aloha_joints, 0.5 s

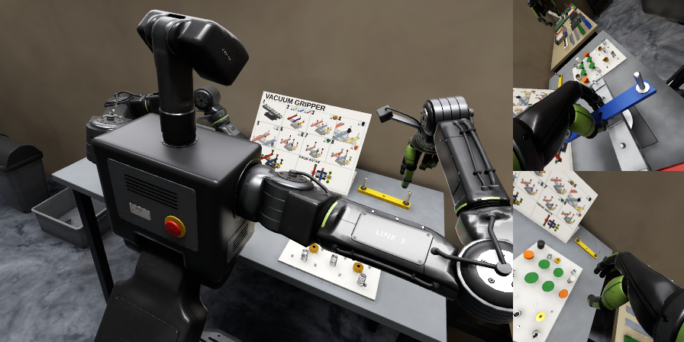R joints 72 104 -41 123 97 -79 24, 337 -420 264, 0 0 -100, 100 0 0, 45, tips 15 17 124, 24 77 126, 6 77 126, -10 40 66, -22 39 59. L joints 77 45 -68 127 96 -69 -10, 327 49 141, 0 0 -100, 0 100 0, 25, tips 15 -25 124, 23 -65 125, 6 -65 125, -10 -43 56, -22 -42 51. Torso joints 404. Base. Camera -411 -358 660, 77 35 -53, 44 -89 6
[1.341, 0.780, -1.185, 2.212, 1.681, -1.210, -0.171, 0.26, 0.015, -0.025, 0.124, 0.023, -0.065, 0.125, 0.006, -0.065, 0.125, -0.010, -0.043, 0.056, -0.022, -0.042, 0.051, 1.256, 1.823, -0.721, 2.149, 1.692, -1.377, 0.411, 0.47, 0.015, 0.017, 0.124, 0.024, 0.077, 0.126, 0.006, 0.077, 0.126, -0.010, 0.040, 0.066, -0.022, 0.039, 0.059, 0.404, 0.000, 0.000, 0.000]

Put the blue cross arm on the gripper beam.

[1.314, 0.781, -1.201, 2.215, 1.648, -1.193, -0.179, 0.11, 0.016, -0.047, 0.117, 0.022, -0.054, 0.122, 0.006, -0.054, 0.121, -0.011, -0.042, 0.056, -0.022, -0.042, 0.051, 1.256, 1.824, -0.721, 2.150, 1.692, -1.376, 0.411, 0.47, 0.015, 0.017, 0.124, 0.024, 0.077, 0.126, 0.006, 0.077, 0.126, -0.010, 0.040, 0.066, -0.021, 0.039, 0.059, 0.404, 0.000, 0.000, 0.000]
